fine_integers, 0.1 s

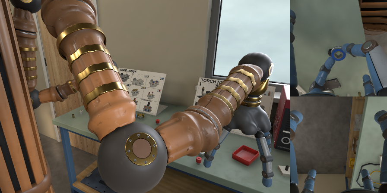R 457 -560 207, 0 0 -100, 93 -38 0, 195, tips 0 -110 179, 109 0 179, 0 109 179, -109 0 179. L 396 137 101, 1 -1 -100, -68 -74 0, 31, tips 0 25 178, 122 0 175, 0 -26 178, -116 0 176. Base. Camera -91 -793 606, 57 74 -35, 79 -61 -1
45667,-56038,20690,26062,17518,-31,19540,0,-10960,17892,10938,-5,17899,0,10938,17899,-10939,-4,17899,39582,13708,10071,29234,-11406,236,3112,0,2517,17840,12184,1,17482,24,-2555,17828,-11596,2,17643,0,0,0

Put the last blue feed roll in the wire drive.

45672,-56046,20671,26068,17522,-27,19540,0,-10955,17894,10935,-12,17900,0,10935,17901,-10935,-12,17900,42499,8169,11019,28778,-12252,469,1612,0,1379,17205,12139,2,17506,2,-875,16925,-11607,2,17630,10,-11,-1
